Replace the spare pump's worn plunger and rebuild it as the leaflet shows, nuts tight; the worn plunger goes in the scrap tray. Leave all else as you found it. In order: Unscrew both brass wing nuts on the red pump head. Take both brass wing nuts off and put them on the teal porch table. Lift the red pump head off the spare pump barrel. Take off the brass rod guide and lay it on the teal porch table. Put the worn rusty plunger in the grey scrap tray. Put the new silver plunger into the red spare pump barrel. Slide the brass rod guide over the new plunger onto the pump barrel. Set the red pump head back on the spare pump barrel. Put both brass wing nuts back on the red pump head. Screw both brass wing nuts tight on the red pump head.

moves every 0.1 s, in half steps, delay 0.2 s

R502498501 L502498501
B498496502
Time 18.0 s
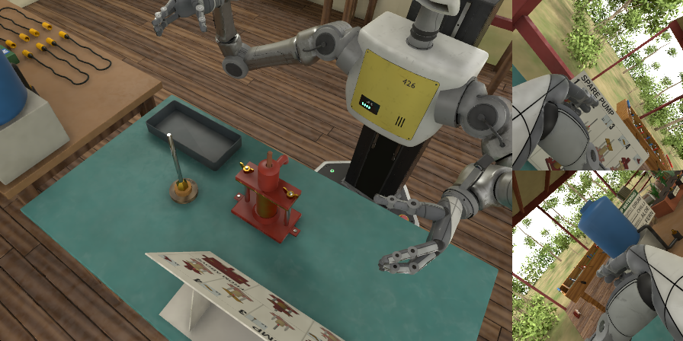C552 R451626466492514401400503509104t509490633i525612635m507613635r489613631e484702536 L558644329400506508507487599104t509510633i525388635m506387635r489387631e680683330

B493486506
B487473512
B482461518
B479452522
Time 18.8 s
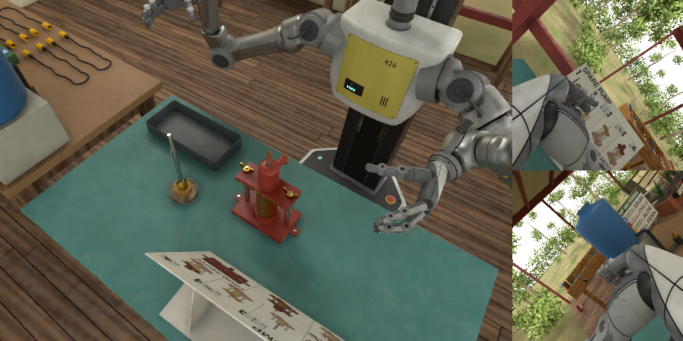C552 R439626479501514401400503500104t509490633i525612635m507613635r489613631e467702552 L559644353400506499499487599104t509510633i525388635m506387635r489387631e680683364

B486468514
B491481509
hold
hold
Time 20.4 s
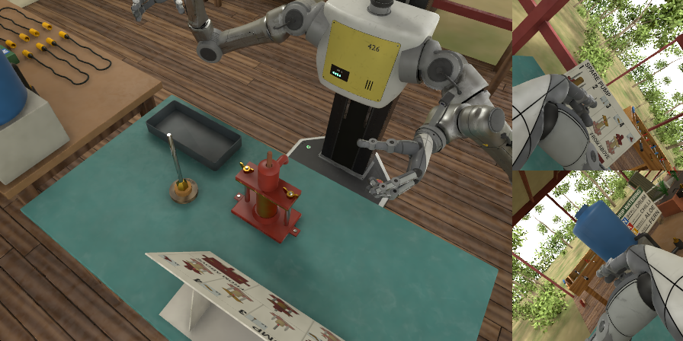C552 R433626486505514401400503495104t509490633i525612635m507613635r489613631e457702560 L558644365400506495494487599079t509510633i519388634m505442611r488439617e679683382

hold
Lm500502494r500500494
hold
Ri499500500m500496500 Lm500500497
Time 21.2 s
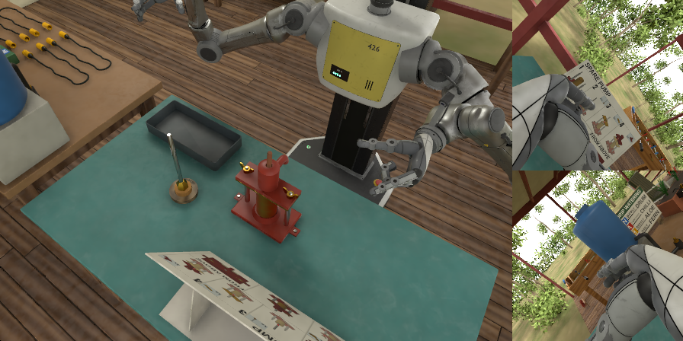C552 R433626486505514401400503495090t509490633i521612635m506580628r488589631e457702560 L558644365400506495494487599073t509510633i517389635m506453580r489457572e679683382

Rm501489474r502482456
hold
Rm500499494r500500494
hold
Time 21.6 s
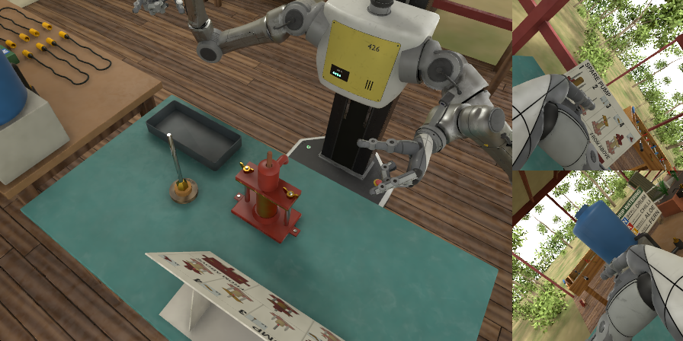C552 R433626486505514401400503495074t509490633i517612634m506547585r489543574e457702560 L558644365400506495494487599073t509510633i517389635m506453580r489457572e679683382

hold
hold
hold
R510498484501496503500 L499496504494506492500t501496501i500502501
R517496463505490504500 L494496506489512483500t501493501i499506501
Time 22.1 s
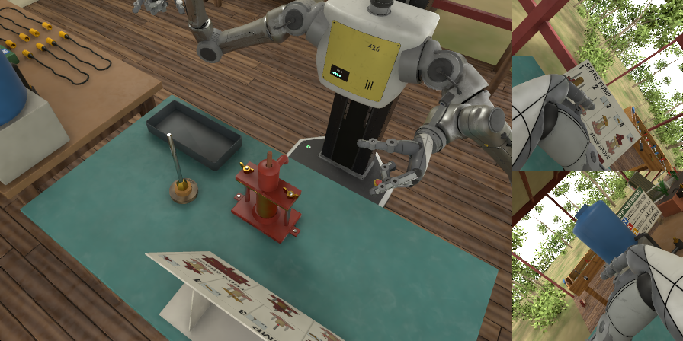C552 R433626486505514401400503495074t509490633i517612634m506547580r489543572e457702560 L558644365400506495494487599073t509510633i517389635m506453580r489457572e679683382

R526496437508482507500 L490494505485518476500t502490500i500509500
R532500418509476510500e479480461 L487494506483522471500t502490500i500509500
R538504407513474511500e476478452 L487492508481524468500t502490500i500509500
R542506409514472513500t501504501i500493502e476474452 L484492509479524468500t501496500i500504500
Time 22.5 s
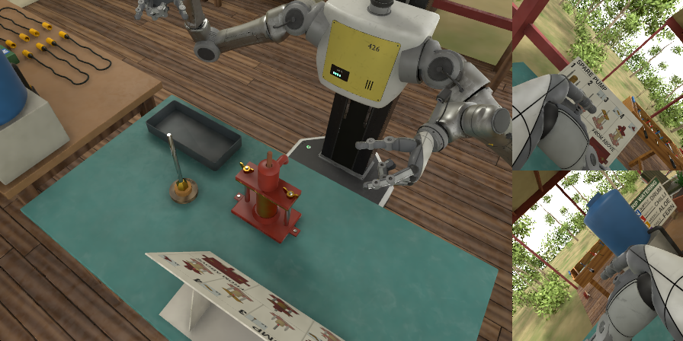C552 R438627473516520403401499483074t509490633i517612634m506547580r489543572e454699555 L556644366403523505505498600056t511499634i516399635m506453580r489457572e682672380

R543508424519472519500t501507501i500489502e478468465 L484492509479524469500t501496500i500504500
R539508442524474523500t502509500i500488501e477462473 L484492509479524469500t500496500i500503500m500500499
R539508454525474526500t502510500i500489500 L485492512479524468500t500488500i500511500m500500497r500499497
R535508459524474527500t502510500i500497500 L483492511479524468500t499500500i499500500m501500500r501500500
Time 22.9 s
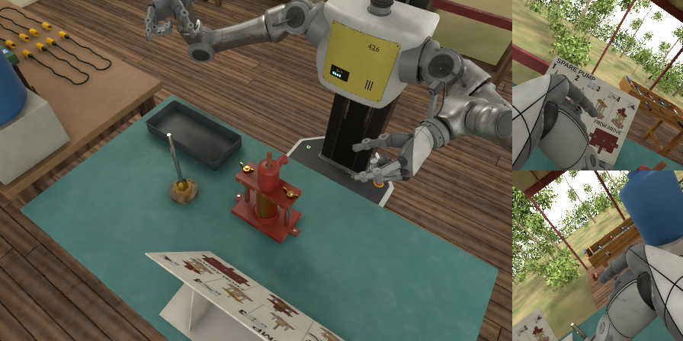C552 R447629455531537413408490463061t510498634i517601636m506547580r489543572e449691547 L552644368413547516523510597047t512492634i516406636m506453580r489457572e680661378

R535508459524474527500t501504500i500497500 L482492511479524468500i500497500m500500501
R535508459526474528500t501504500i500497500 L481494512481524468500t499505500r500500501
R537508460526474528500t500506500i500493500m500500499r500500499 L483494513481524468500
R537508460524474527500t500501500i499500500m500499500e485454452 L483494513479524468500
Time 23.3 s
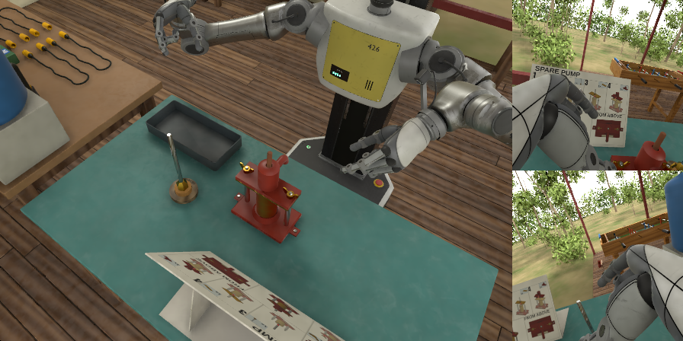C552 R455633446536560429420482443049t511506634i517595636m506547580r489543572e444680542 L549644371431569521543516589046t512491634i516407636m507453580r490457571e672654373

R537508460524474527500t500503500i500498500 L481494512479524469500
R540508459526474528500t500499500i500502500 L480494514479524469500
R540508459526474530500r500500501 L480494514479524468500
R540508459524476529500 L480494514479524468500
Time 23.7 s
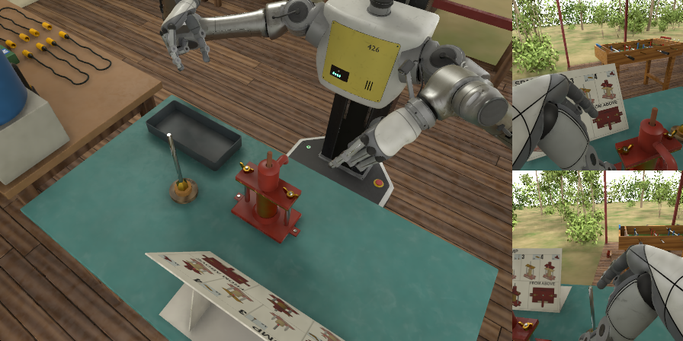C552 R463636438534580450436480425044t512509634i516592636m506547580r489543571e441669532 L545644373453586520563516576046t512492634i516406636m506453580r489457571e659648369

R540510459524476527500 L480496514479522468500
R540510459524474527500e505460424 L480498514479522468500
R540510457524474527500e508464422 L475502517479524469500
R542512457524476527500 L471510517481522470500
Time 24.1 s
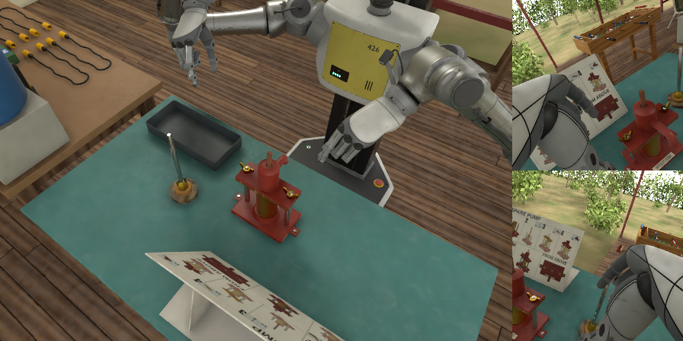C552 R470639429523593473456485412045t512509634i516594636m506547580r489543572e441658518 L542644376479597511578509562046t512492634i516406636m506453580r489457571e645640366

R545518454524476527500e513444439 L462530519485518476500
R547526450523476527500e516440448 L453550520489512483500e436506495
R545542450516482520500e516462453 L454562518492506491500
R538558450511488512500 L458562513
